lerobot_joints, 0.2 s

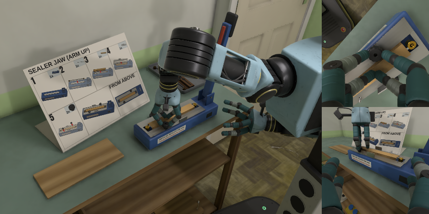R joints -28 12 -67 118 -66 -10 135, 206 196 92, 56 83 -2, 83 -56 1, 112, tips 19 -66 131, 19 66 131, -19 66 131, -19 -66 131. L joints 22 125 -44 138 -79 55 84, 279 398 86, 0 0 -100, 50 87 0, 18, tips 19 17 131, 19 -17 131, -19 -6 127, -19 6 127. Torso joints 650. Base. Camera -430 750 757, 71 -33 -62, -39 -92 4
{"right_j1.pos": -27.6, "right_j2.pos": 11.6, "right_j3.pos": -66.6, "right_j4.pos": 118.3, "right_j5.pos": -66.3, "right_j6.pos": -9.7, "right_j7.pos": 134.7, "right_grip.pos": 100, "right_thumb_x.pos": 18.6, "right_thumb_y.pos": -65.9, "right_thumb_z.pos": 131.1, "right_index_x.pos": 18.6, "right_index_y.pos": 65.7, "right_index_z.pos": 131.2, "right_middle_x.pos": -18.6, "right_middle_y.pos": 65.7, "right_middle_z.pos": 131.2, "right_ring_x.pos": -18.6, "right_ring_y.pos": -65.8, "right_ring_z.pos": 131.2, "left_j1.pos": 21.8, "left_j2.pos": 125.1, "left_j3.pos": -44.2, "left_j4.pos": 137.6, "left_j5.pos": -78.7, "left_j6.pos": 55.3, "left_j7.pos": 84.4, "left_grip.pos": 16, "left_thumb_x.pos": 18.6, "left_thumb_y.pos": 17.2, "left_thumb_z.pos": 130.8, "left_index_x.pos": 18.6, "left_index_y.pos": -17.1, "left_index_z.pos": 130.7, "left_middle_x.pos": -18.6, "left_middle_y.pos": -5.9, "left_middle_z.pos": 126.9, "left_ring_x.pos": -18.6, "left_ring_y.pos": 5.6, "left_ring_z.pos": 126.5, "t1.pos": 649.5, "forward.pos": 0.0, "left.pos": 0.0, "turn_left.pos": 0.0}

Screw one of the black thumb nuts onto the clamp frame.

{"right_j1.pos": -27.8, "right_j2.pos": 11.6, "right_j3.pos": -66.5, "right_j4.pos": 118.4, "right_j5.pos": -66.4, "right_j6.pos": -9.6, "right_j7.pos": 134.8, "right_grip.pos": 100, "right_thumb_x.pos": 18.6, "right_thumb_y.pos": -65.8, "right_thumb_z.pos": 131.2, "right_index_x.pos": 18.6, "right_index_y.pos": 65.7, "right_index_z.pos": 131.2, "right_middle_x.pos": -18.6, "right_middle_y.pos": 65.7, "right_middle_z.pos": 131.2, "right_ring_x.pos": -18.6, "right_ring_y.pos": -65.7, "right_ring_z.pos": 131.2, "left_j1.pos": 23.6, "left_j2.pos": 125.0, "left_j3.pos": -45.1, "left_j4.pos": 139.2, "left_j5.pos": -79.5, "left_j6.pos": 56.0, "left_j7.pos": 64.7, "left_grip.pos": 3, "left_thumb_x.pos": 18.4, "left_thumb_y.pos": 1.1, "left_thumb_z.pos": 124.3, "left_index_x.pos": 18.6, "left_index_y.pos": 6.2, "left_index_z.pos": 120.4, "left_middle_x.pos": -18.6, "left_middle_y.pos": 4.6, "left_middle_z.pos": 121.5, "left_ring_x.pos": -18.6, "left_ring_y.pos": -4.8, "left_ring_z.pos": 120.8, "t1.pos": 649.7, "forward.pos": -0.1, "left.pos": 0.0, "turn_left.pos": 0.0}
